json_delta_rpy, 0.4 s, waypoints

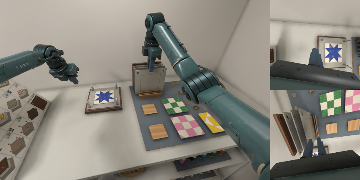R 634 -203 212, 9 -2 -100, -100 -4 -9, 16. L 699 189 139, 39 -17 -90, -23 -97 9, 0. Base. Head -12 38. Camera 114 -17 495, 77 -16 -61, -20 -98 0

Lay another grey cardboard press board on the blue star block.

{"right": {"position": {"x": 3.3, "y": -39.2, "z": -4.0}, "rotation": {"roll": 1.4, "pitch": 4.9, "yaw": -13.0}}, "left": {"position": {"x": 0.2, "y": -0.1, "z": -0.3}}, "base": {"forward": 0.1, "left": 0.2, "turn_left": 0.0}, "head": {"pan": 0.1, "tilt": 0.0}}
